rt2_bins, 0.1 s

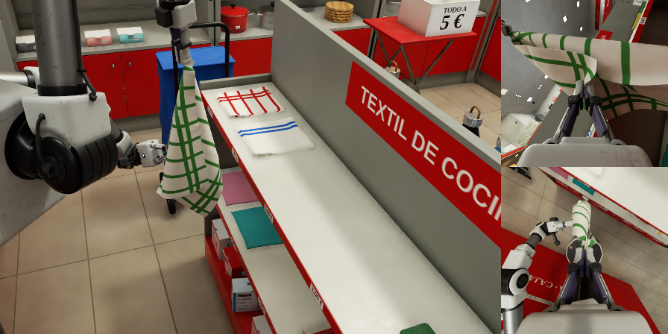R 490 -191 1260, 12 -1 -99, -27 -96 -2, 2. L 528 -127 953, -8 -91 41, -22 -39 -89, 2. Camera -372 -755 1686, 74 33 -59, 43 -90 3

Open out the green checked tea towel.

0 122 120 125 126 131 130 253 128 127 128 134 137 124 255
